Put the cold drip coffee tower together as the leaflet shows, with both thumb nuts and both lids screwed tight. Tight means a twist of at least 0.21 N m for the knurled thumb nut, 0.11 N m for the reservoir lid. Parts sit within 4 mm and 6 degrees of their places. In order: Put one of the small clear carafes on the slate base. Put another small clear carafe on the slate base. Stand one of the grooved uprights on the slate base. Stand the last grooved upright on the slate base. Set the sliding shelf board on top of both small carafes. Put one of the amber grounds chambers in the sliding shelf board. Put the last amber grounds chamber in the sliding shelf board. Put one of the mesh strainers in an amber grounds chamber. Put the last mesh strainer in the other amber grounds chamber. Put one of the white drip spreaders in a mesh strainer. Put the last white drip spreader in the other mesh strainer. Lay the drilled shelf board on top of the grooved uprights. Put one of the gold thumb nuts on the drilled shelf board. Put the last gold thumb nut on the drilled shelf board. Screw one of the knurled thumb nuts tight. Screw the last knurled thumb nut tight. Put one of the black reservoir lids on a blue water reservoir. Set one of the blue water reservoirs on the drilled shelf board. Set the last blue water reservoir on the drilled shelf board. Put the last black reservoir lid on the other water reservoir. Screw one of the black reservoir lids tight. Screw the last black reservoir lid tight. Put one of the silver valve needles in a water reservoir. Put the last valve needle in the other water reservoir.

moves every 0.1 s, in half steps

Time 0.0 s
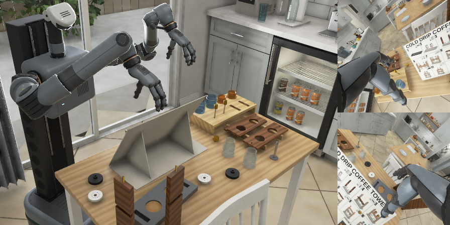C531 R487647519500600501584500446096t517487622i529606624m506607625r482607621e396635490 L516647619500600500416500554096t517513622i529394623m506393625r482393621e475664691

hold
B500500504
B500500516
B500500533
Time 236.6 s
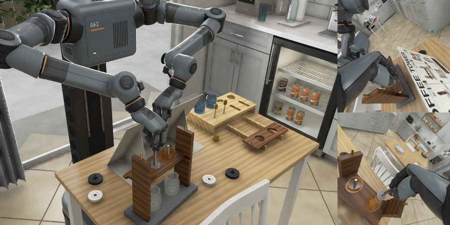C531 R493661471500600500587500451000t517538623i524556624m506553625r486543556e384587479 L497669517500600501564500576000t517461624i524448624m506448625r487460566e551599614

L456544452i500502500m500502499
Rt499507497 L458542453t501492497i500505499m500504498r500500498e483534440
L460542459t501489496i499507498m500506497r500500497
L466540463t501489496i499507497r500500497
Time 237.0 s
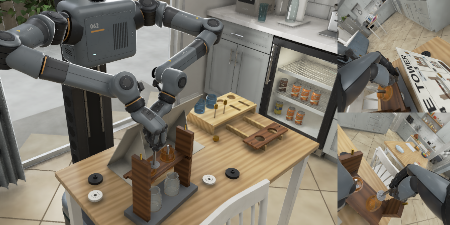C531 R493661471500600500587500451000t517538623i524556624m506553625r486543556e384588479 L488678507500600501565499576000t517459623i524449625m506451624r487460564e548607601

L472542469r500500497
L479544476r500500497
L485540482r500500497
L490536484r500500497
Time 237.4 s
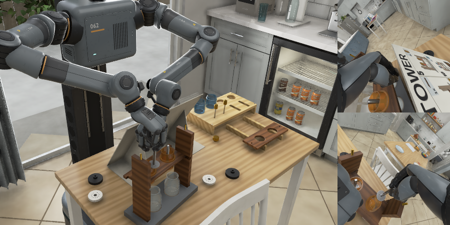C531 R493661471500600500587500451000t517538623i524556624m506553625r486543556e384588479 L484687502500600501564500576000t516459623i524449625m506451624r487460561e544613595

L494530489r500500497
L495524493
L496518495r500499498
L497512497
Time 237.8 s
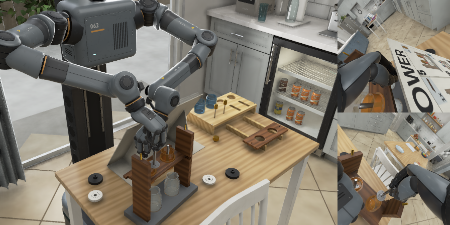C531 R493661471500600500587500451000t517538623i524556624m506553625r486543556e384588479 L483692500500600500564500576000t516459623i524449625m506451624r487459558e541617592

Lr500499499
L500502500r500499499
Lr500499499
hold
Lr500499500
hold
Rt501507498
L502500499
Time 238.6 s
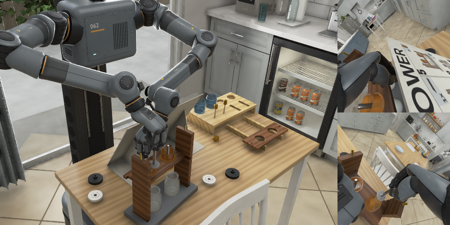C531 R493661471500600500587500451000t517538623i524556624m506553625r486543556e384588479 L483693500500600500564500576000t516459623i524449625m506451624r486457557e541618592

L505500496
L508498493
L508498493
L508500493
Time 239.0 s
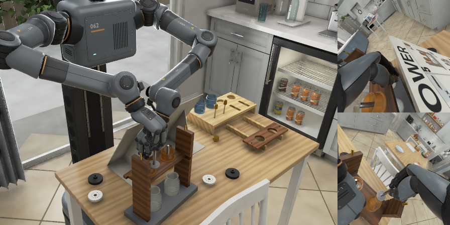C531 R493661471500600500587500451000t517538623i524556624m506553625r486543556e384588479 L484692499500600500564500576000t516459623i524449625m506451624r486457557e541617592

L508500493
L508498493
L508498493
L510500492
